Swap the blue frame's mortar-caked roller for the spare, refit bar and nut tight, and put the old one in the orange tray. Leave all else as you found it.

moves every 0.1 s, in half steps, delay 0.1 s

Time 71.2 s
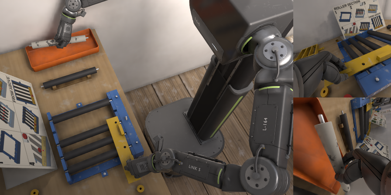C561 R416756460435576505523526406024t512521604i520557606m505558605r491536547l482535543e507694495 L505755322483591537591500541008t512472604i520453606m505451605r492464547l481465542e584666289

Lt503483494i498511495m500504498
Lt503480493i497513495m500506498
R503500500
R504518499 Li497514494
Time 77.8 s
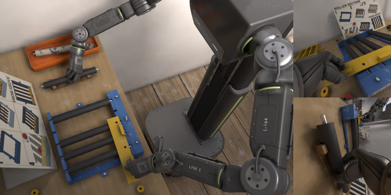C561 R432769421442577474540500408025t512520604i520558605m506559605r492534555l482533550e510706477 L505755322483591537591500541007t513472604i520453606m505451605r492464547l481465542e584666289

Rt502520494m499491497r500500497
Rt502520494i499490498m499490497l501500498
Rr500500498
R503496500m500491497r500500498l501500498
R503482500r500500498l500500498
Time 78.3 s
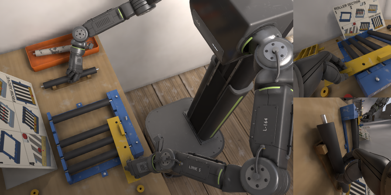C561 R432769421442577474540500408024t513521604i520557605m505558605r492533551l483533547e510706477 L505755322483591537591500541007t513472604i520453606m505451605r492464547l481465542e584666289

R501462502
R501434502r500500498l500500498
R504416499
R514408476e496480542
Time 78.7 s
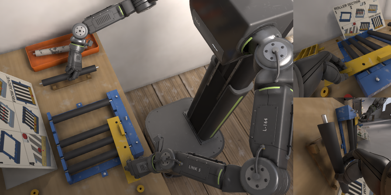C561 R432761421442577475540500408024t513521604i520558605m505558605r492533549l482533544e511705482 L505755322483591537591500541007t513472604i520453606m505451605r492464547l481465542e584666289

R524416450
R535442420t501520494i499490497r500501499l500501499
R543468398 Lt502487496m500503499
R549486383
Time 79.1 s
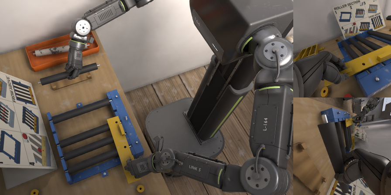C561 R437750409442578475540500408023t513521604i520557605m505558605r492534548l482534543e510704484 L505755322483591537591500541007t513472604i520453606m506451605r492464547l481465542e584666289

R551494379
R551496379r499501499l500501500
R551496379
R551496379
